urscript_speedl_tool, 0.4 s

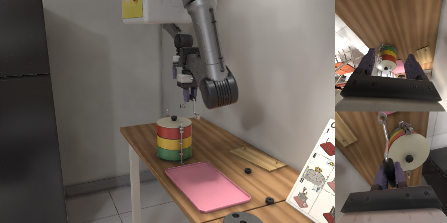R 89 300 1256, 0 100 0, -95 0 -32, 19. L 73 257 1533, -3 99 -14, 98 0 -22, 70. Base. Camera 562, 0 27 96, 100 1 0

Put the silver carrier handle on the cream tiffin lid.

speedl(in_tool([-0.071, 0.119, -0.004, 0.00, 0.00, 0.02]), a=5) # right
rq_move(255) # right
speedl(in_tool([0.000, 0.000, 0.000, 0.00, 0.00, 0.00]), a=5) # left
rq_move(66) # left
set_base([0.000, 0.000, 0.000])
